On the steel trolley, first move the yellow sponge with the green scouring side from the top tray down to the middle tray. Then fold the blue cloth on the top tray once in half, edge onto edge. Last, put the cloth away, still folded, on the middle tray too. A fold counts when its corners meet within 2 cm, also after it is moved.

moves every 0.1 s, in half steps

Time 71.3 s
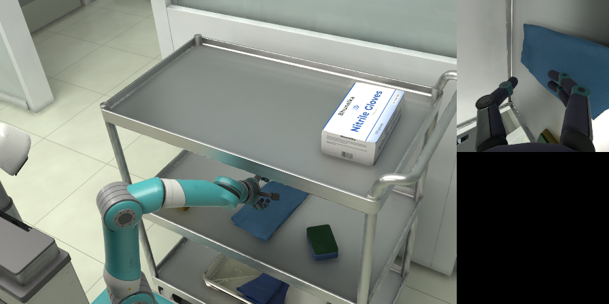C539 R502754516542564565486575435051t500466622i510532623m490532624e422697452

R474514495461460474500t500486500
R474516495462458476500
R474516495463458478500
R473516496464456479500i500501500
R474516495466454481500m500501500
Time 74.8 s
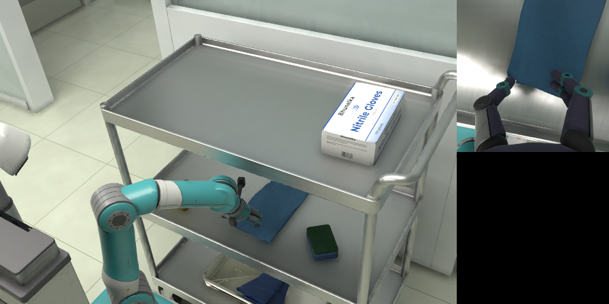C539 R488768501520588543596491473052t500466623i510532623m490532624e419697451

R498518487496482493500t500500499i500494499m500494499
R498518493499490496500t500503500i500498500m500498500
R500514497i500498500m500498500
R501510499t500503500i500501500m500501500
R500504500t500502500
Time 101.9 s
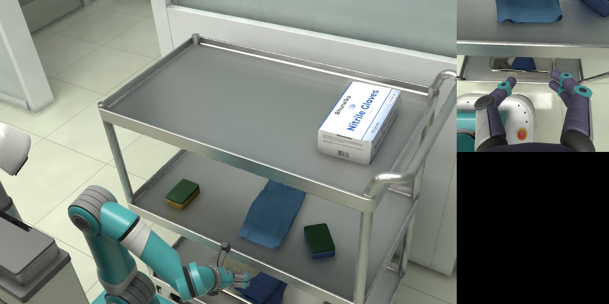C539 R480773460540569560586495449049t500467622i510531623m490531623e408697450

hold
hold
hold
hold
hold
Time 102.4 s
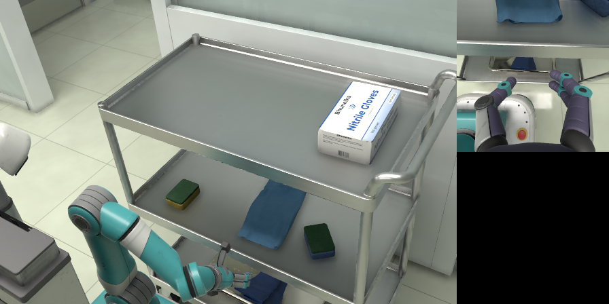C539 R480773460540569560586495449049t500467622i510531623m490531623e408697450

done
